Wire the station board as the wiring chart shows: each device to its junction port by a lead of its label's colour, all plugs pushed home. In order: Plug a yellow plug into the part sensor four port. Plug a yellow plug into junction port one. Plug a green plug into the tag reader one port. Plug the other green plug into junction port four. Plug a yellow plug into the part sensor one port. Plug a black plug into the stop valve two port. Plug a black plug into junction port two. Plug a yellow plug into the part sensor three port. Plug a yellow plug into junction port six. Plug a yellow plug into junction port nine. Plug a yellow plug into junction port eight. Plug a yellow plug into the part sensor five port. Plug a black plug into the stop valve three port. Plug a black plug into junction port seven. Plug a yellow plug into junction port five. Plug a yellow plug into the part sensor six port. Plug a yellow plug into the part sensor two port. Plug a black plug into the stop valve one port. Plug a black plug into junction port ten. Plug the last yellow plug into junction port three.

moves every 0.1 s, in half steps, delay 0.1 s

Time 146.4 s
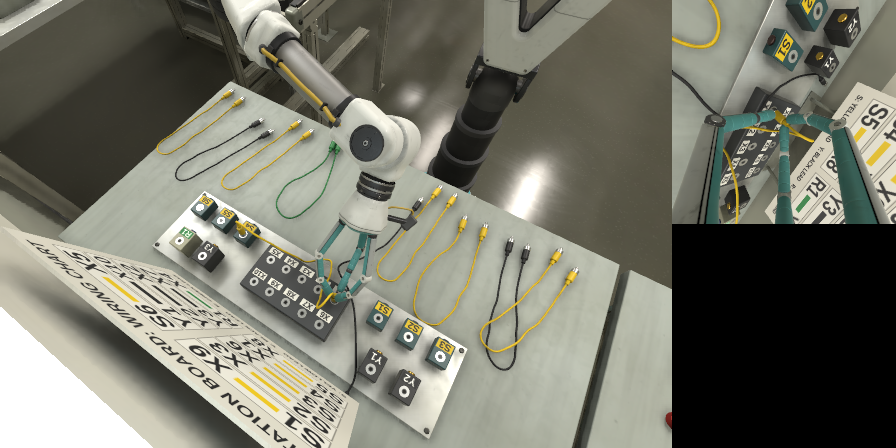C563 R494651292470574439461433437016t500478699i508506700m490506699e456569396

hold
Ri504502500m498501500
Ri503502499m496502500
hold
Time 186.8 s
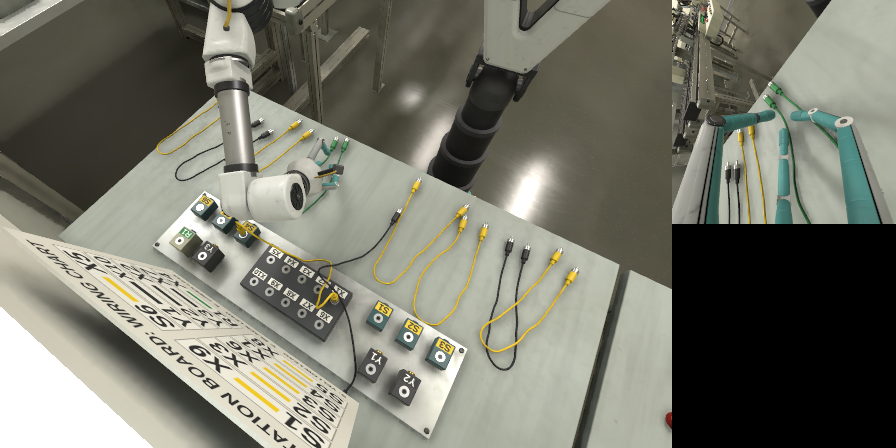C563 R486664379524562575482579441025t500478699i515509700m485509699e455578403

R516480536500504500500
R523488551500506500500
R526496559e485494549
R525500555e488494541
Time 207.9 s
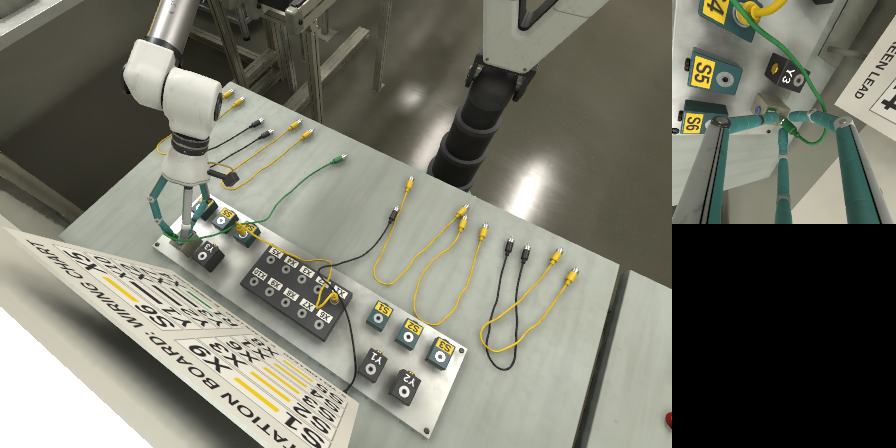C563 R411653323464581454451442435018t500485699i514507699m485507699e448566441

hold
hold
R504488500e500492500
R504480500
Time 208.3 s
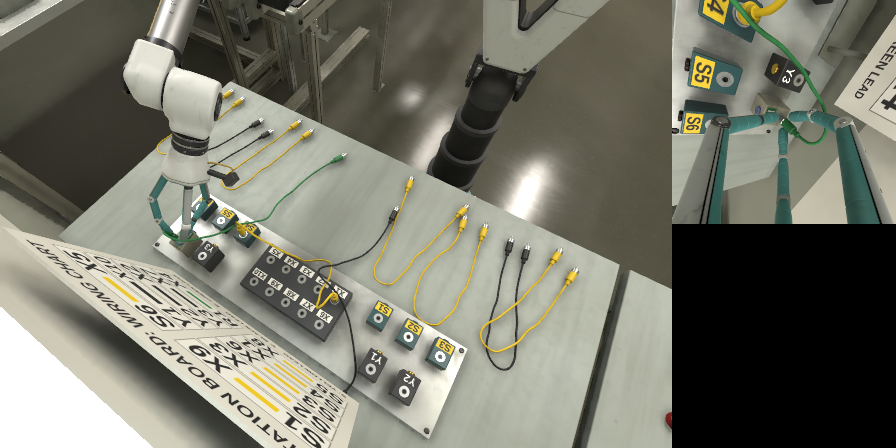C563 R411653323464581454451442435018t500485699i513507699m485507699e448566441

R504468500
R502466500
R500468500
R498476500
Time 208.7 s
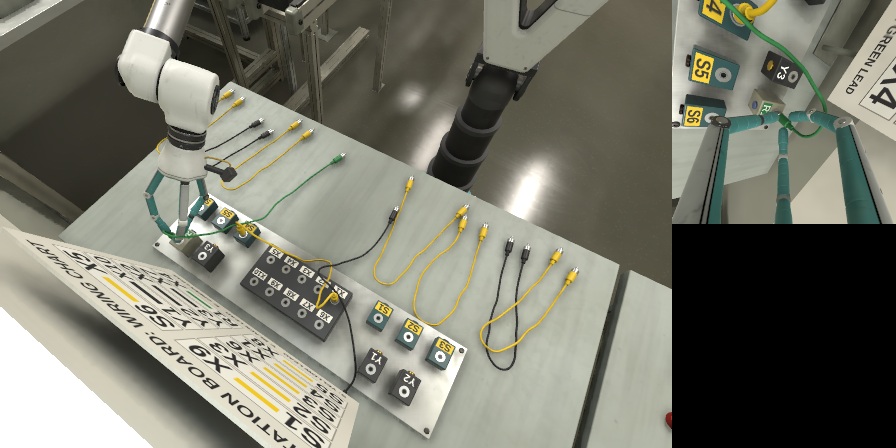C563 R411648323464581454451442435018t500485699i513507699m486507699e448564441

R498484500m501501500
hold
R502496500
hold
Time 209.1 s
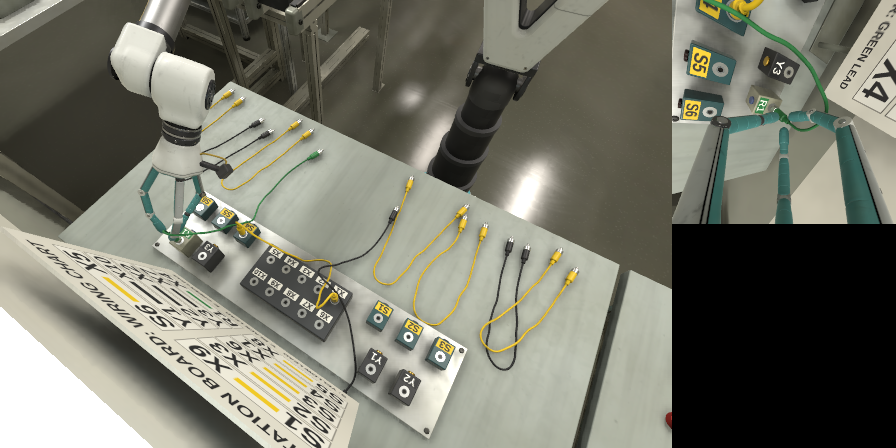C563 R410646323464581455451442435018t500485699i513507699m487508699e448563441

hold
hold
R504496500
Ri496499501m503498501
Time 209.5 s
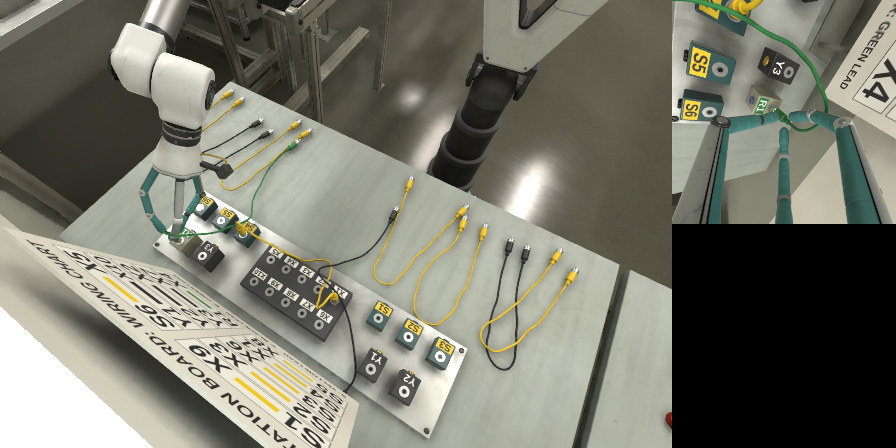C563 R410647323464581455451442435018t500485699i513507699m487508699e448563441

hold
Ri496498501m504497500
Ri495497499m505497499
Ri495497499m505497499
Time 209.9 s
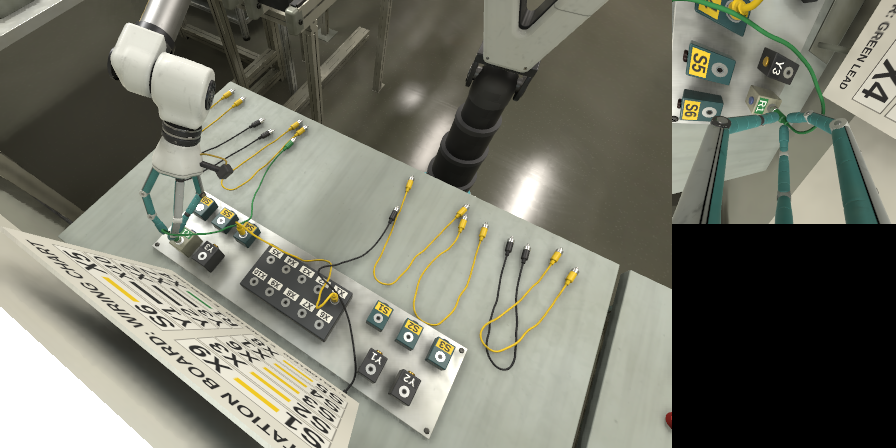C563 R410646323464581454451442435011t500485699i509505700m490505700e448563441

Ri494497499m506497499
hold
Ri493498499m507498499
Ri491498497m508499498
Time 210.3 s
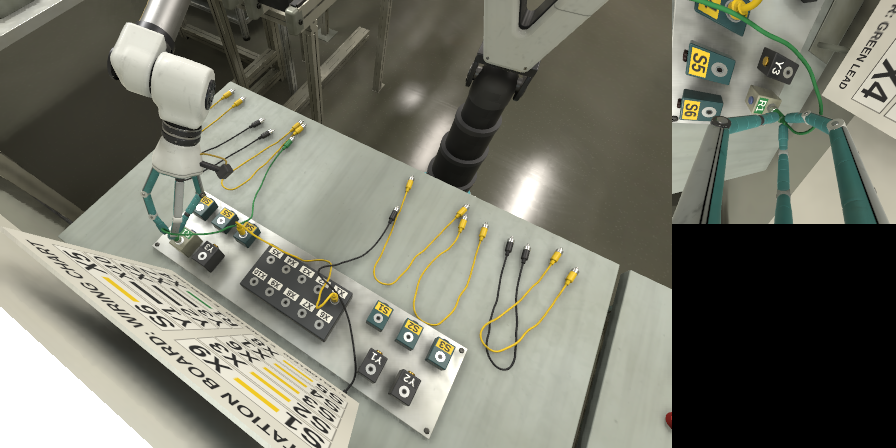C563 R410646323464581454451442435010t500485699i508504701m491504700e448563441

Rm510499497
Ri491499497m511499497
hold
hold
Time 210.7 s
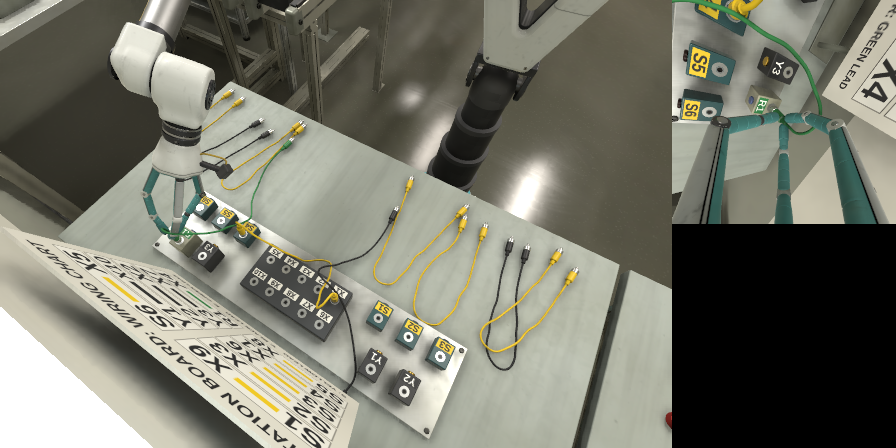C563 R410646323464581454451442435009t500485699i508504701m492504701e448563441

hold
hold
hold
hold
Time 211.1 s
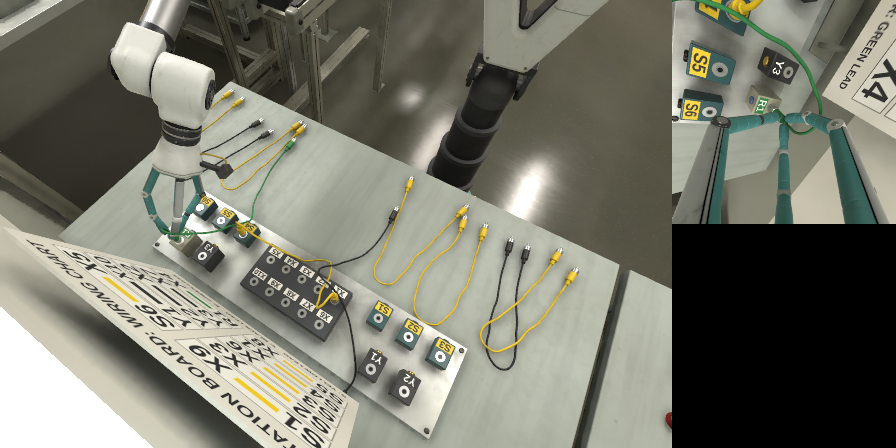C563 R410646323464581454451442435009t500485699i508504701m492505701e448563441

hold
hold
hold
hold
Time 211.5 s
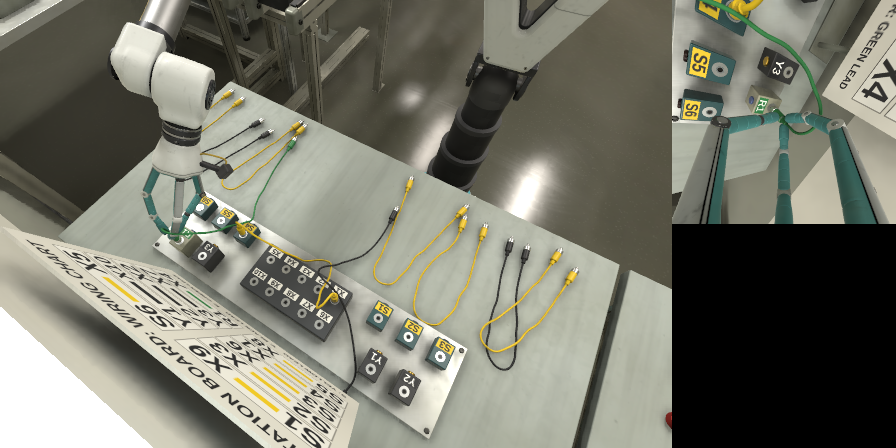C563 R410646323464581454451442435009t500485699i508504701m492505701e448563441

hold
hold
hold
hold
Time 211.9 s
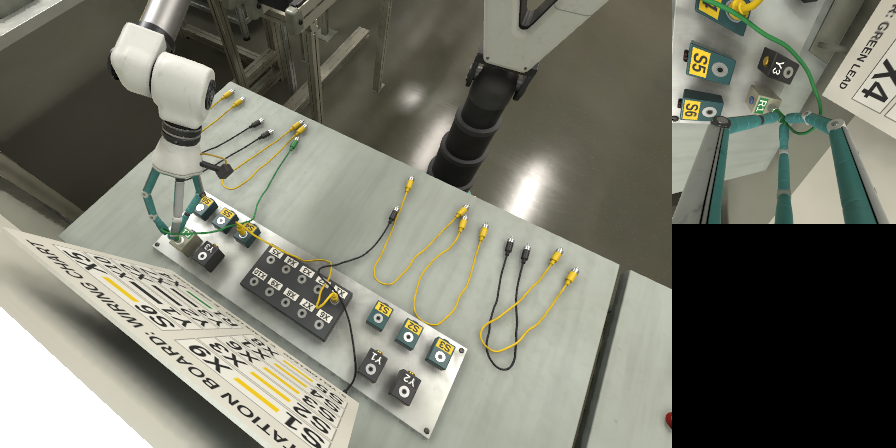C563 R410646323464581454451442435009t500485699i508504701m492505701e448563441

hold
hold
hold
hold
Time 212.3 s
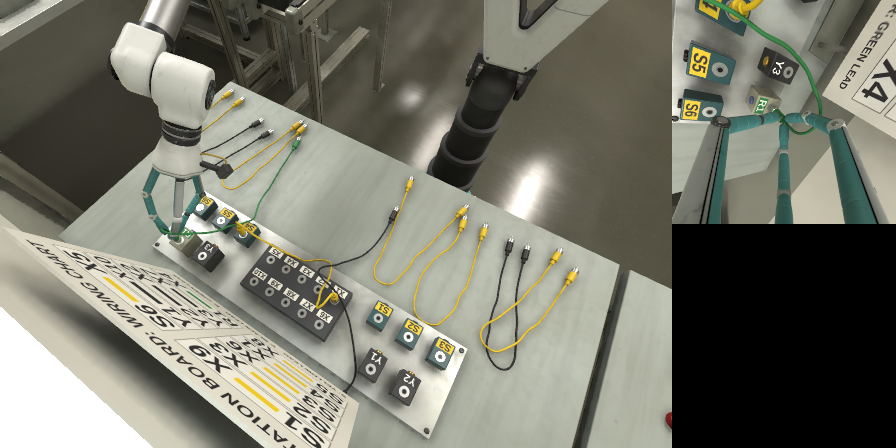C563 R410646323464581454451442435009t500485699i508504701m492505701e448563441

hold
hold
hold
hold
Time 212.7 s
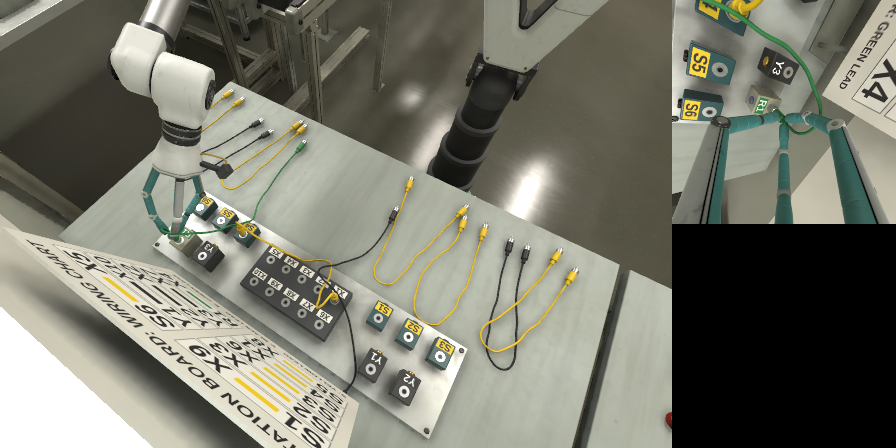C563 R410646323464581454451442435009t500485699i508504701m492505701e448563441

hold
hold
hold
hold
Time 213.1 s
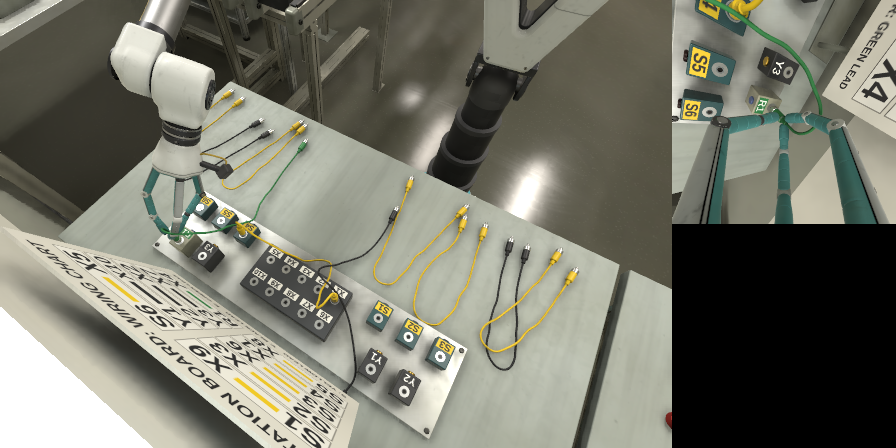C563 R410646323464581454451442435009t500485699i508504701m492505701e448563441

hold
hold
hold
hold
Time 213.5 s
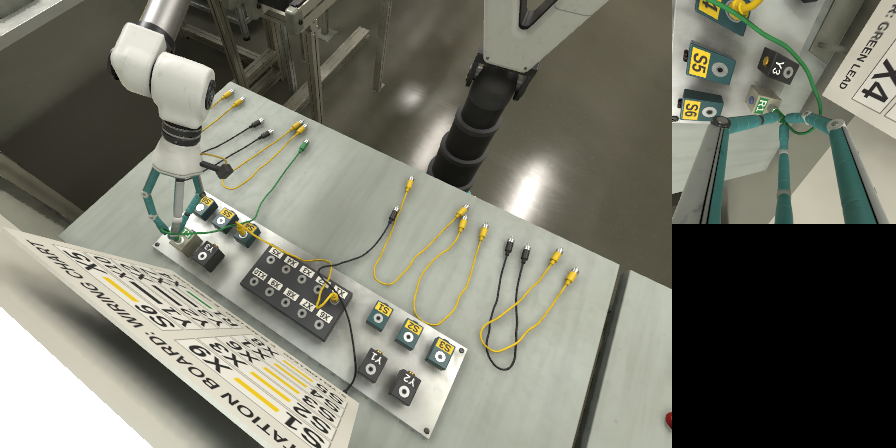C563 R410646323464581454451442435009t500485699i508504701m492505701e448563441

R504500502
R506500503
R508502505
R508504505
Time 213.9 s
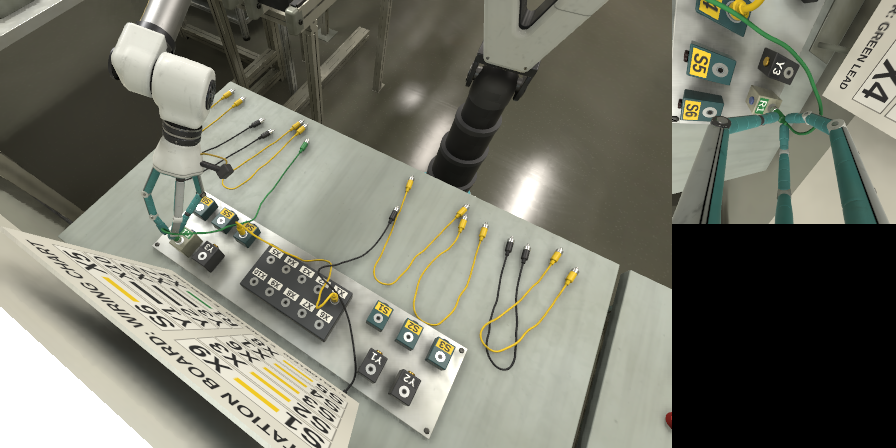C563 R411646323464581454451442435010t500485699i508505701m492505701e448563442

R507506507
R507510507
R505512507
R506514505
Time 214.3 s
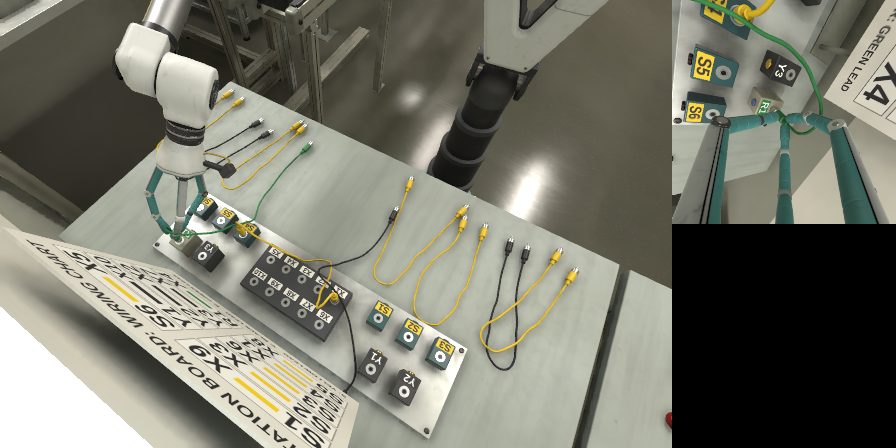C563 R411647324464581454451442435009t500485699i507505700m493506701e448564442

R506510505
R504512504
R504514504
R504516504
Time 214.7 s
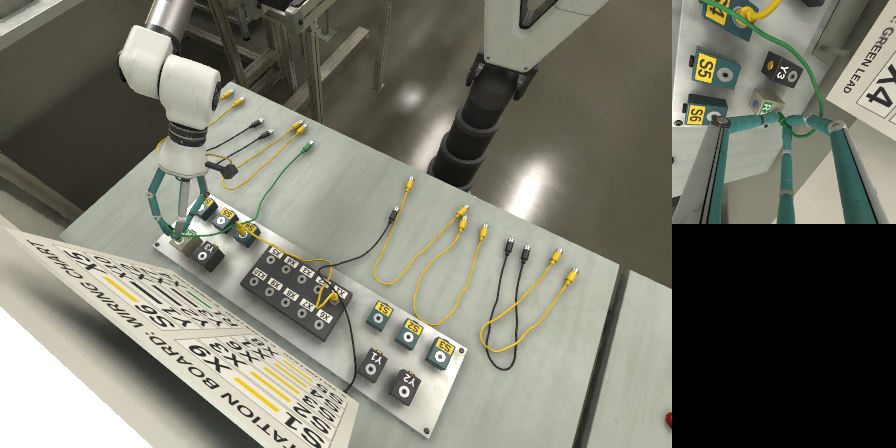C563 R412648324464581454451441436010t500485699i506507700m495509701e448564442

Rm506495498
Rm506494498
Ri494494498
hold
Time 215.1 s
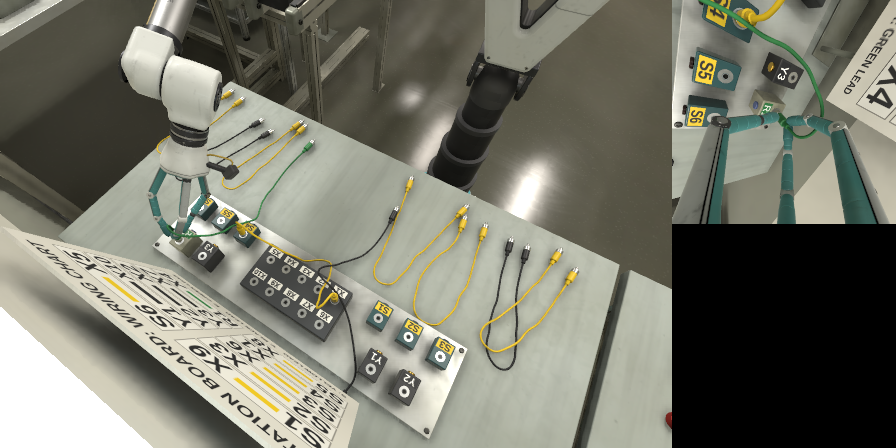C563 R412648324464581454451441436012t500485699i505508700m495511701e448564442

Ri497496499
Rm504494498
hold
hold
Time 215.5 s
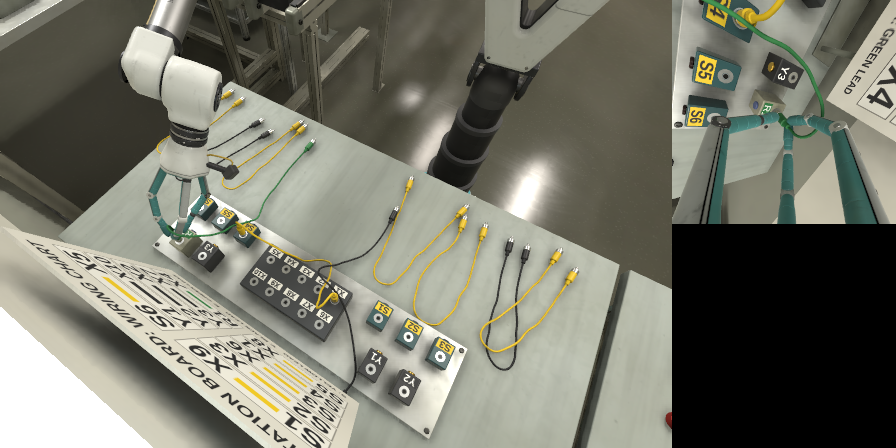C563 R412649324464581454451441436013t500485699i506509700m495511701e448564442

R501512506
R499514506
R499514508
R499514508
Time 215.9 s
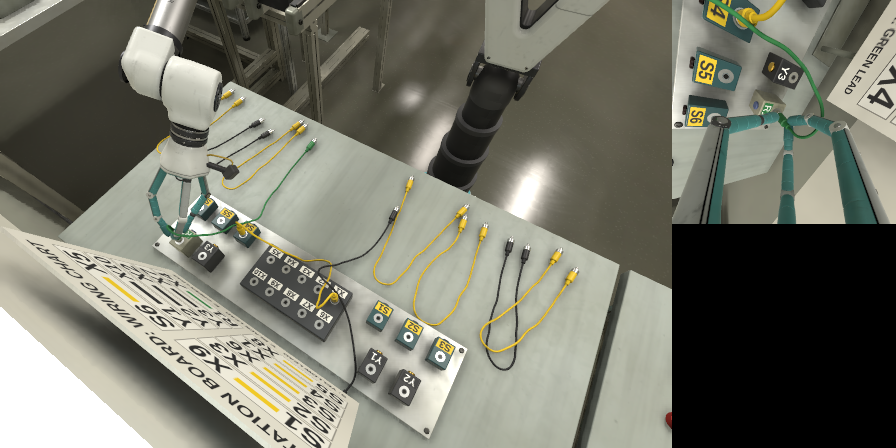C563 R412649324464581453451441436013t500485699i506509700m495512700e448564442

R501516508
hold
hold
hold
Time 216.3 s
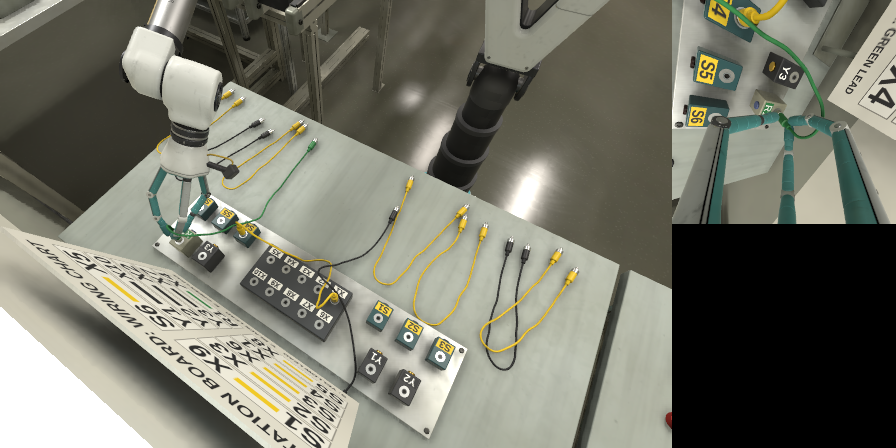C563 R412649324464581453451441436014t500485699i506510700m495512700e448564443

hold
hold
R499516508
hold
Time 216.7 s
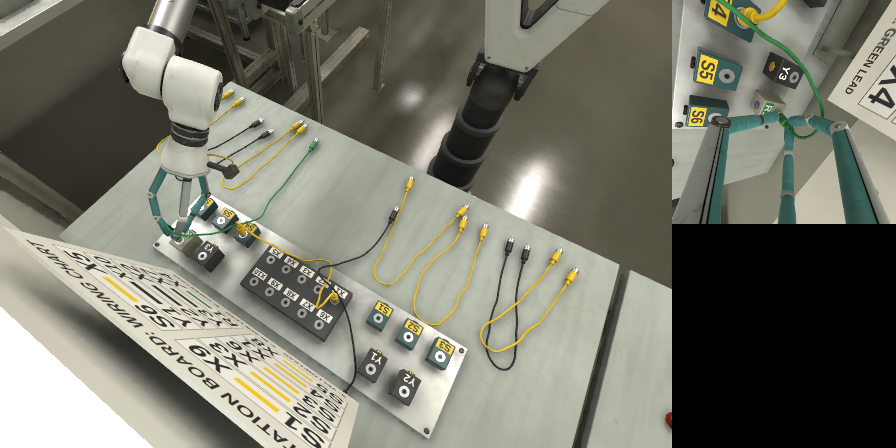C563 R412649324464580453451441436014t500485699i506510700m495512700e448564443

R499516510
hold
hold
R501516508
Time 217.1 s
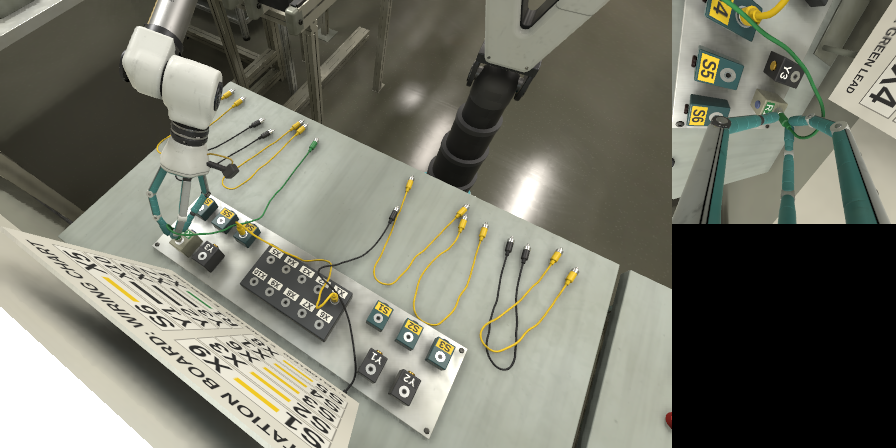C563 R412649325463580453451441436015t500485699i507511700m495513700e448564443

hold
hold
R501516506
hold
R503518506
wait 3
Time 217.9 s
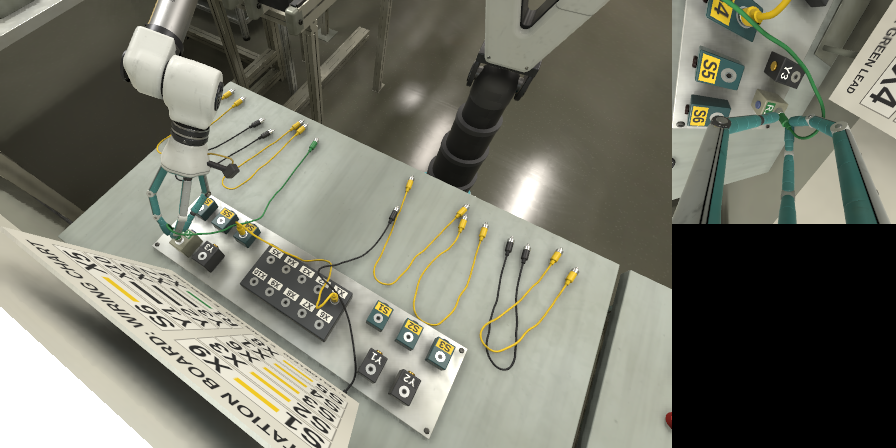C563 R412649325463580453451440436016t500485699i506511700m494513700e448564443

hold
R500516504
R498516502
R498516500
R498516500
hold
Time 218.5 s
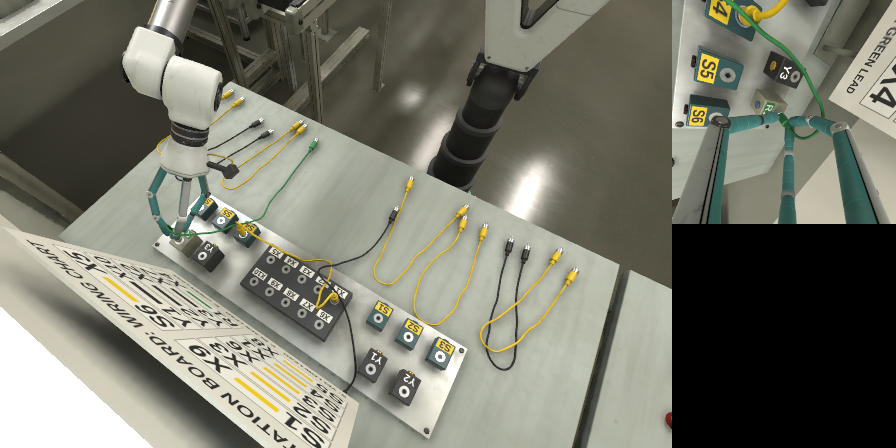C563 R412649324463580453451441436016t500485699i506511700m494513700e448564443

R500516502
hold
hold
R502512504
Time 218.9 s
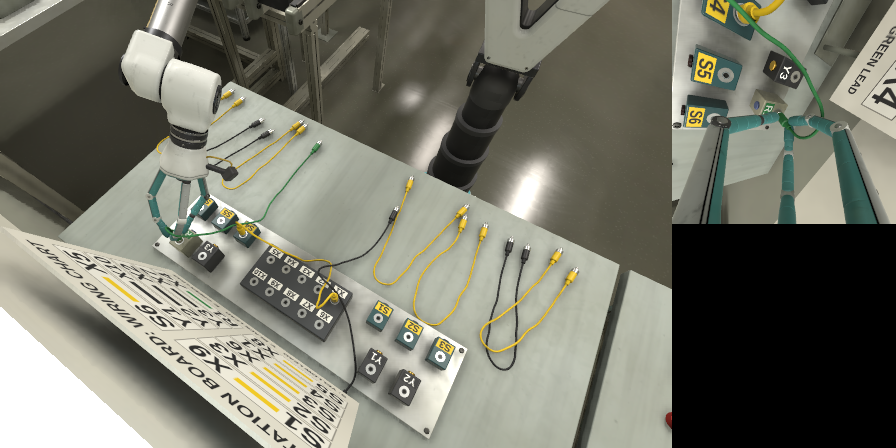C563 R411650324464581454451441436015t500485699i506510700m494512700e448565442

hold
hold
hold
hold
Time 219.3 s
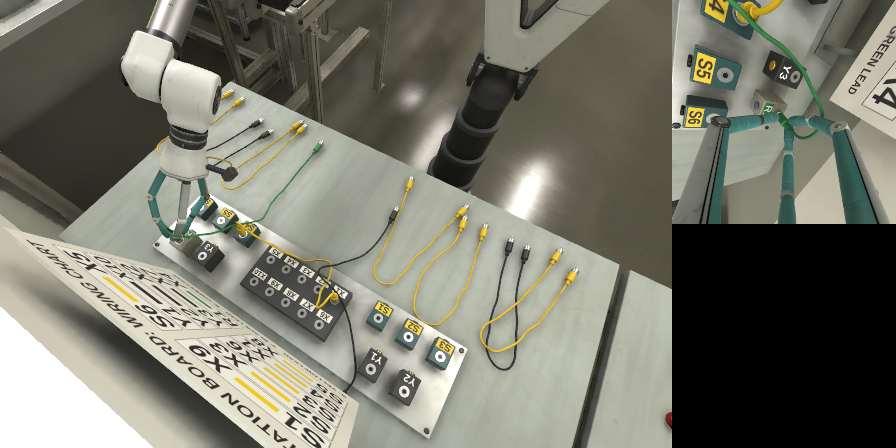C563 R411650324464581454451441436015t500485699i506510700m494512700e448565442

hold
hold
hold
hold
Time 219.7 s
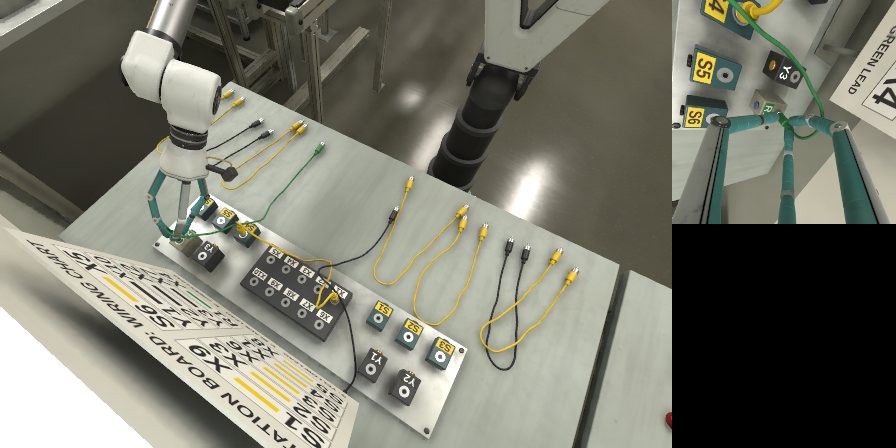C563 R411650324464581453451441436015t500485699i506510700m494512700e448565442

R502506504i498496499m503495499
R502500502
R500496500
R500492498i497496499
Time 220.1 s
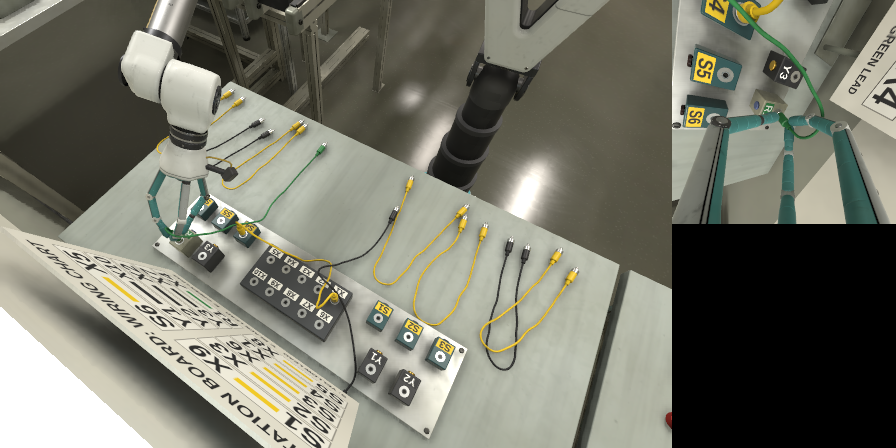C563 R411650324464581454451441436015t500485699i507511700m494513701e448565442

R500492498
R502492498i496498499
R504492500
hold
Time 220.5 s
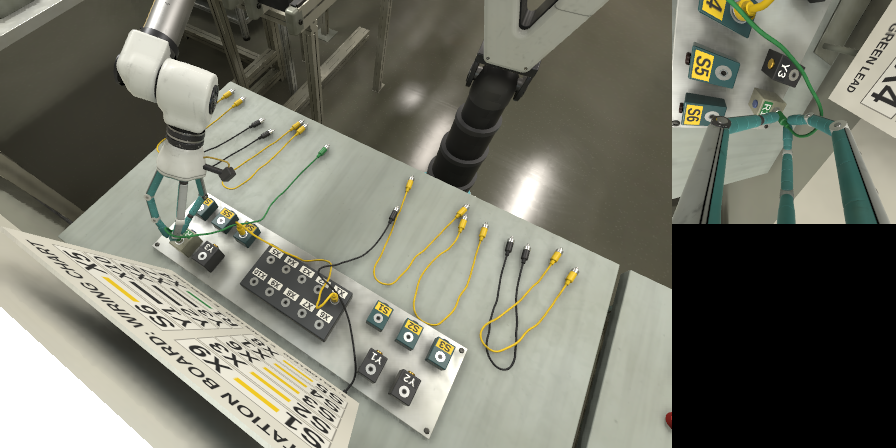C563 R411649323464581454451442435012t500485699i507508700m495510700e448564441

hold
Ri497498499m503497499
hold
Ri498498499m503496499
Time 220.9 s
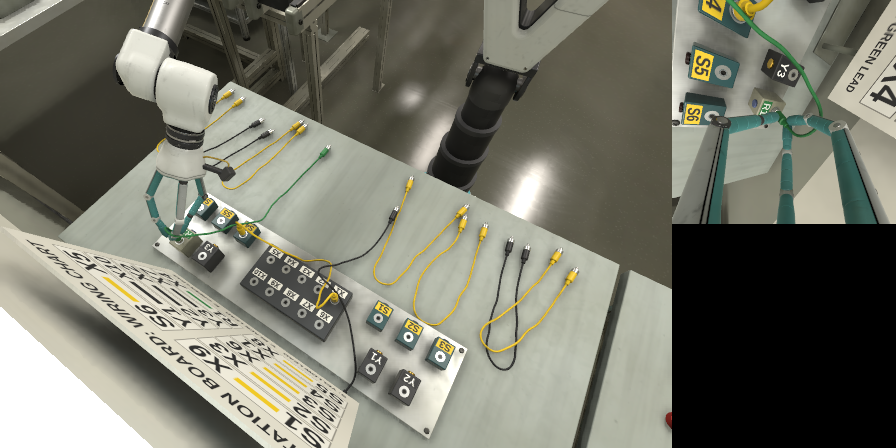C563 R411649323464581455451442435011t500485699i506508700m495509701e448564441

Ri498498499
Ri497497499
hold
hold
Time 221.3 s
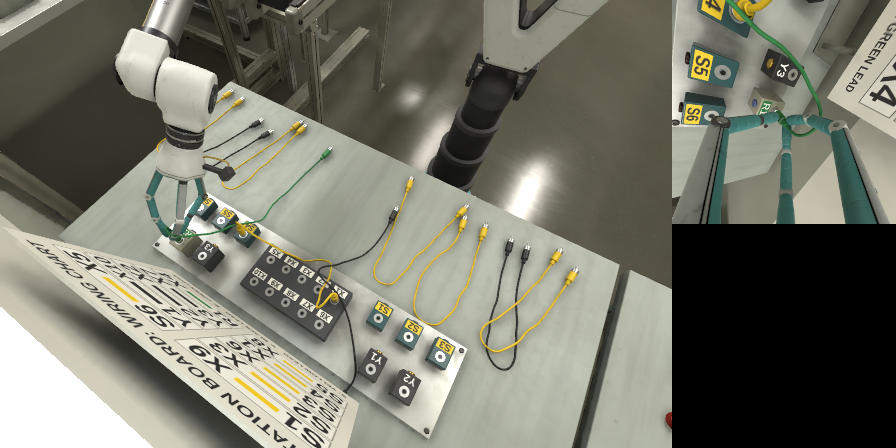C563 R411649323464581454451442435010t500485699i506507700m495508701e448564441

Rt500496500i503502500m497502500
Rt500497499i503502499m497502499
Rt500496499
Rt500496500i504502500m496502500
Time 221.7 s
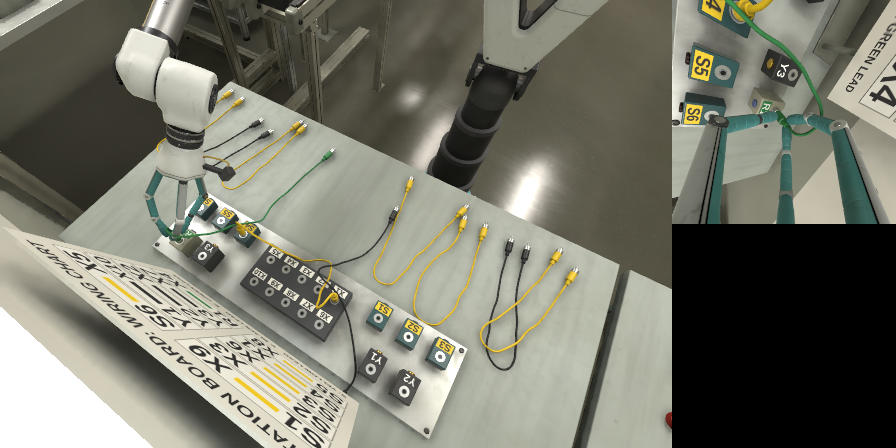C563 R411649323464581455451442435015t500482699i508508700m493509700e448564441

Ri504502501
hold
Ri503501500m498499500
Ri503500500m497498500
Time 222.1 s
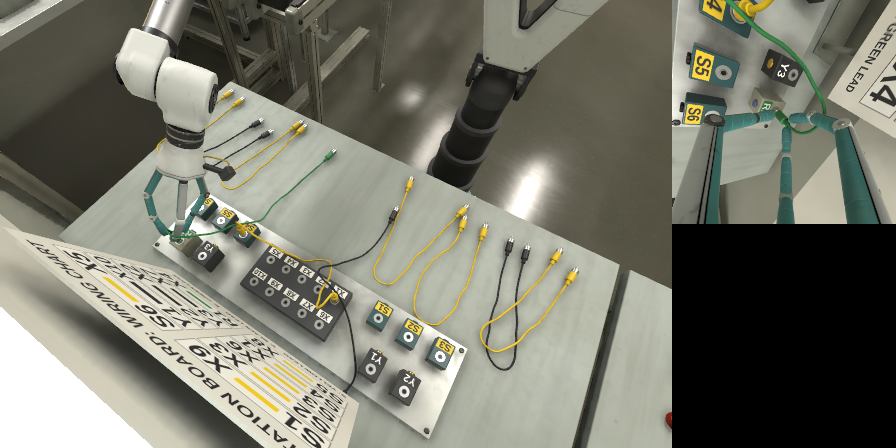C563 R411649323464581455451442435022t500478699i511509700m489511700e448564442

Ri503500500m497498500
Rm497499499
Ri502500500
hold
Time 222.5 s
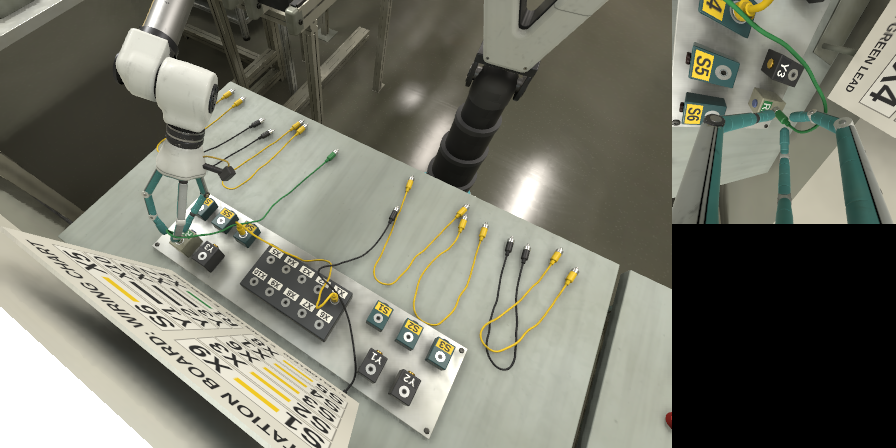C563 R411649323464581455451442435024t500478699i514509700m486509700e448564442

hold
hold
hold
hold
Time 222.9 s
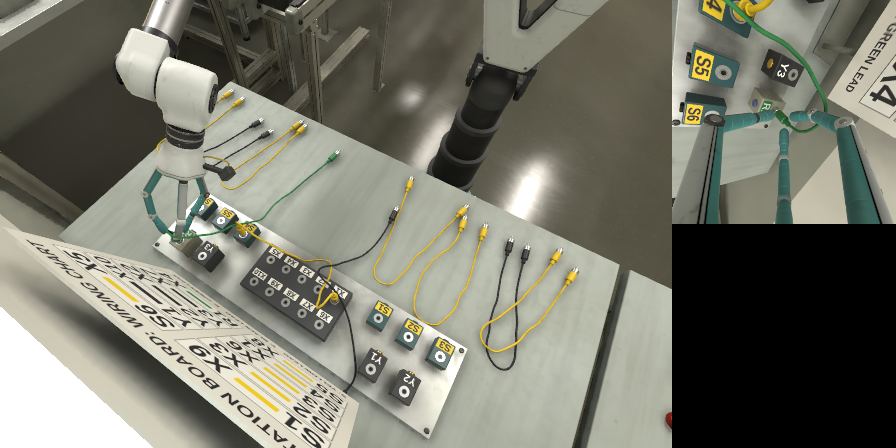C563 R411649323464581455451442435025t500478699i514508699m485509699e448564441

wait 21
R511484509
R522470518
R545452537
R565444551502500498500
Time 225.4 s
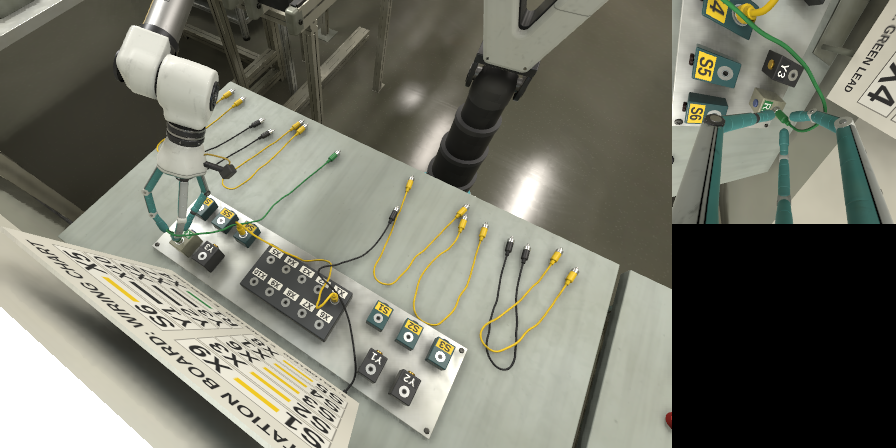C563 R412647324464581454451442435025t500478699i514508699m485509699e448564443

R577448556513500491500
R577458552524502482500
R572472545533502475500
R570478539535502471500
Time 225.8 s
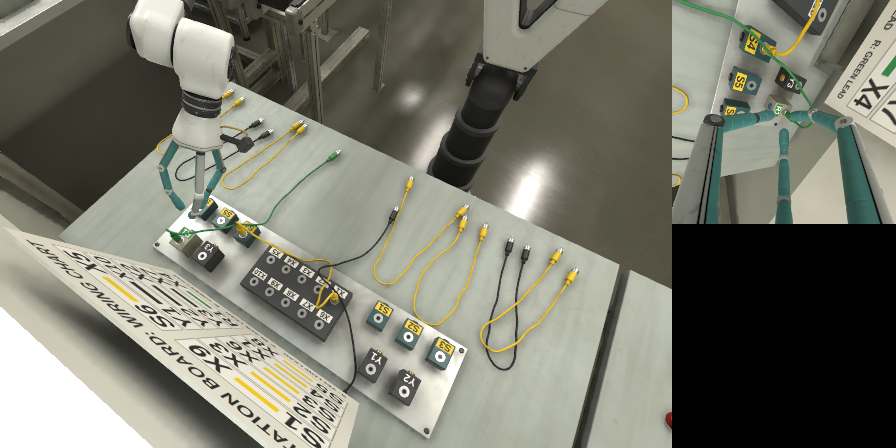C563 R423639333467585459448447433025t500478699i515509699m485509699e449562451

R570484541535502469500
R572488541535502469500
R572492540535502469500
R575496536537500470500
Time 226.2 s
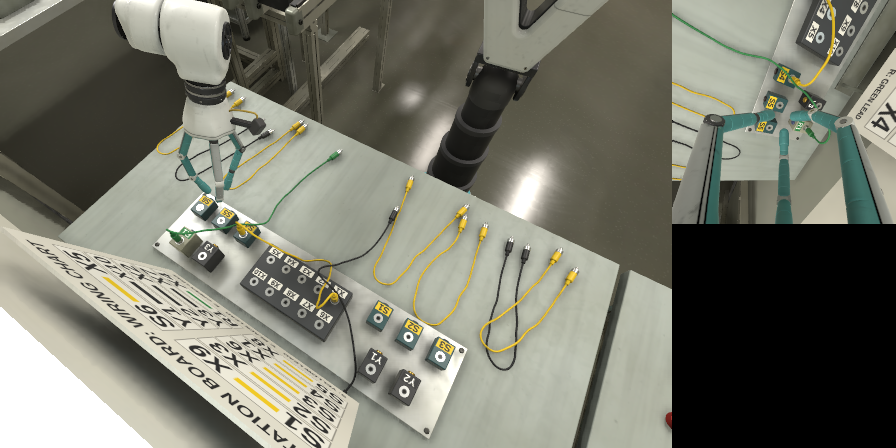C563 R437637343484597480440474425025t500478699i515509699m485509699e449560445

R575500538537502470500
R577502538535502469500
R574508542535502471500
R572512541535502471500e498496462
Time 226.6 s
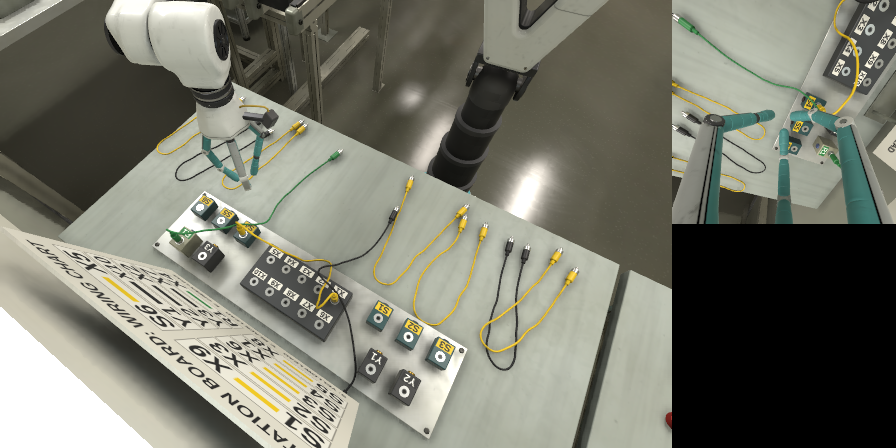C563 R449638349499600498437498422025t500478699i515509699m485509699e448560440

R570518543535502471500e498496460
R568522543535502469500
R570526543535502469500
R568528541535502469500
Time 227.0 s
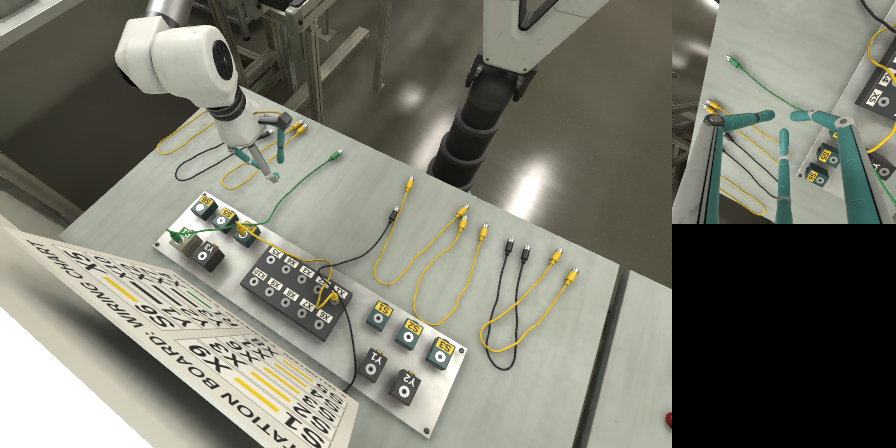C563 R461641358516597518438524425025t500478699i515509699m485509699e448560433

R568532541535502471500
R564536543535502471500
R562538544535502471500
R560542544535502469500
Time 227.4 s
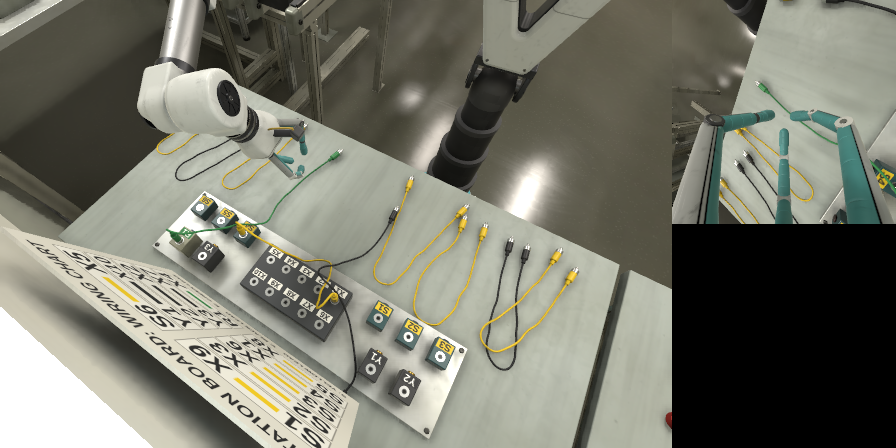C563 R474646366532587537444549433025t500478699i515509699m485509699e448564427

R558548544535502469500
R554554544535502471500
R544554541528502477500
R537548536520500484500
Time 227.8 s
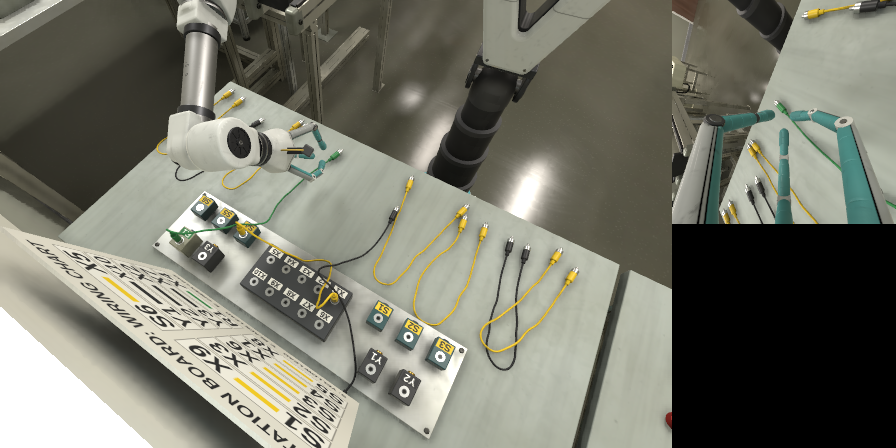C563 R484653374547571553454571447025t500478699i515509699m485509699e449571420

R525538527511500491500
R520528520
R513518513
R509510509
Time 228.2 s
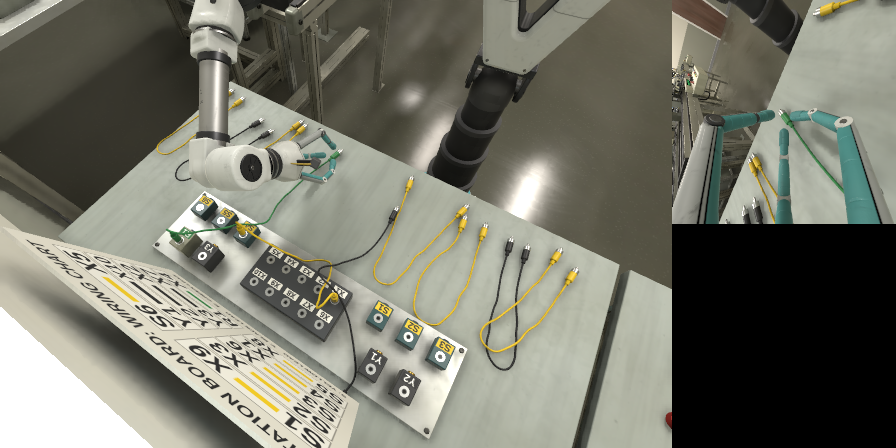C563 R489660380552561560459579454025t500478699i515509699m485509699e450577418

hold
hold
R502498500
hold
hold
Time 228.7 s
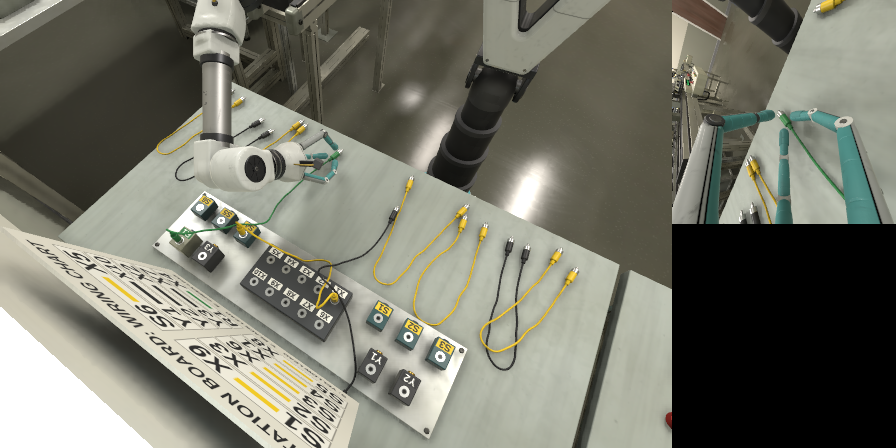C563 R490661381552562559459579454025t500478699i515509699m485509699e450578419

R506506519500512500500e495496526
R510514537500520500500
R510520543500520500500
R509520535
R504518517
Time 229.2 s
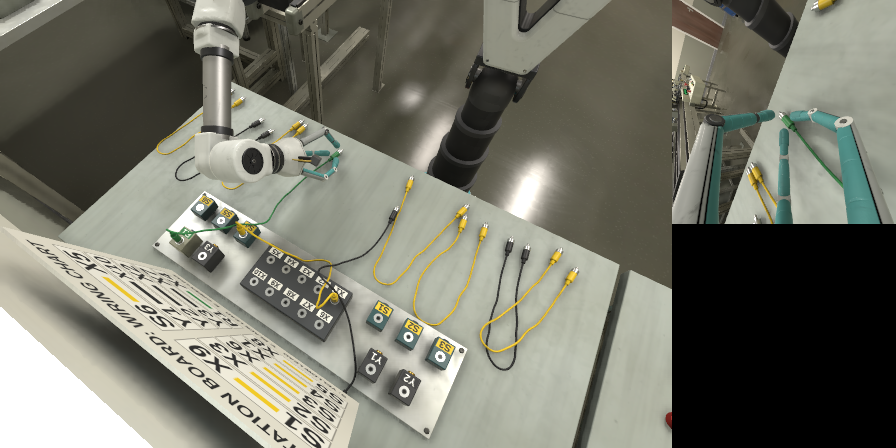C563 R491663385556561555456579458025t500478699i515509699m485509699e450577425

R504516504
R502510500
R502506500
hold
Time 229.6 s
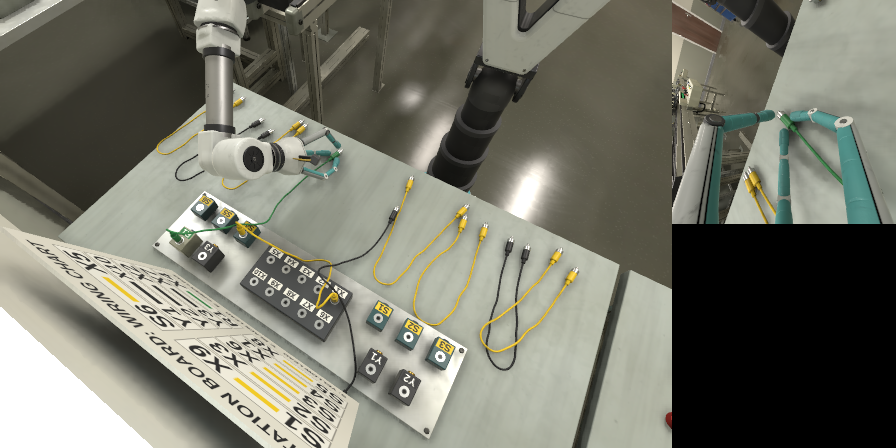C563 R491667387557561554455579458025t500478699i515509699m485509699e450578426

hold
hold
R504498500
R504500500
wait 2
Ri501502500
Ri502503501m500502501
hold
Ri503504501m500503501
Ri496500501m504500501
hold
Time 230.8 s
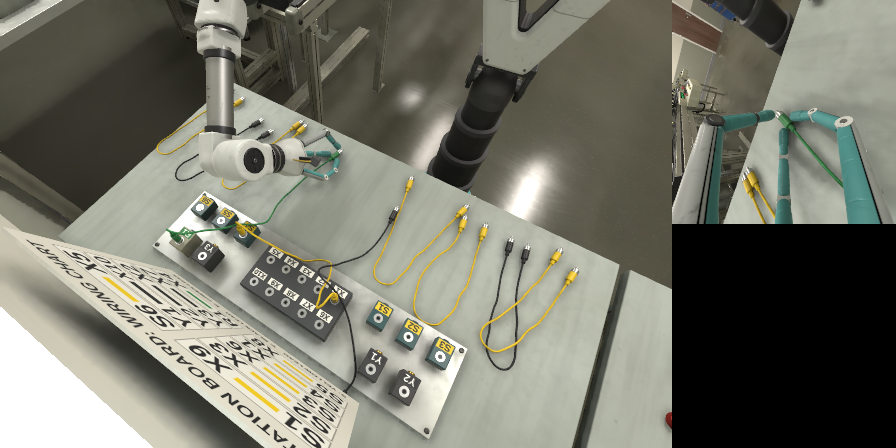C563 R491667387557561554455579458025t500478699i515508699m485508700e450579426

hold
Ri500502501m500502501
Ri501503501m499503501
Ri502503501m498503501
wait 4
Ri493496497m507496497
hold
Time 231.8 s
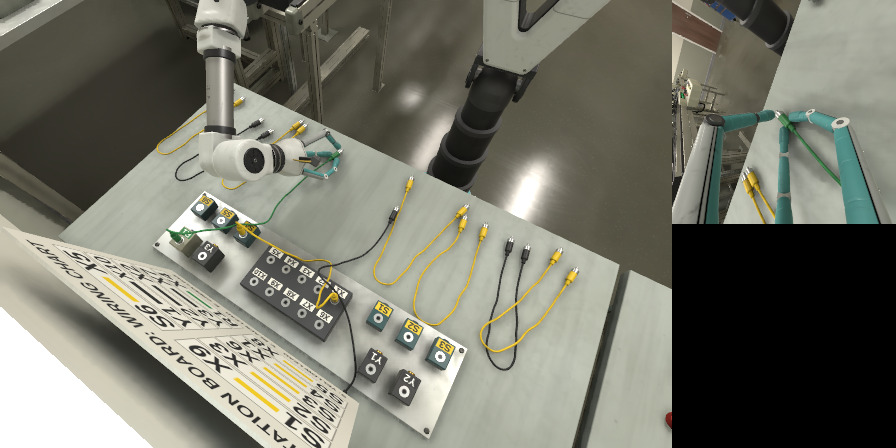C563 R491667387557561554455579458022t500478699i513507700m487507701e450579426

Ri493496498m507496498
Ri494499499m506499499
Rm506500499
hold
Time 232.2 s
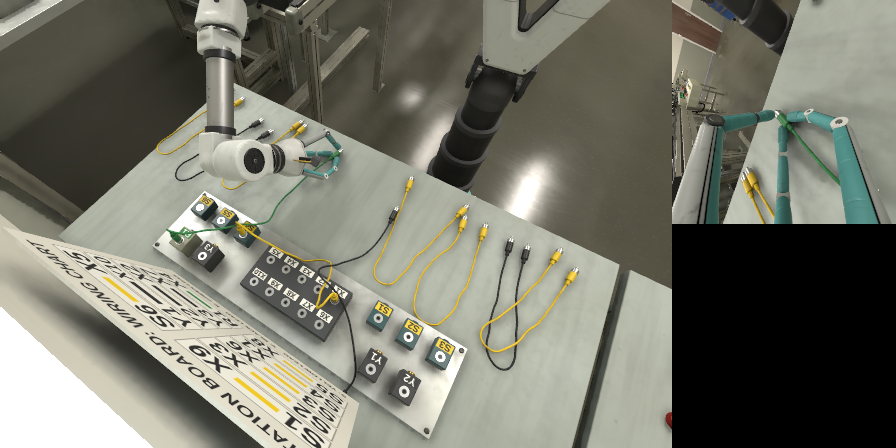C563 R491667387557561554455579458019t500478699i512505700m488505700e450579426

hold
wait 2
Ri492498498m508497498
Ri491499497m509498497
Ri490500497m509499497
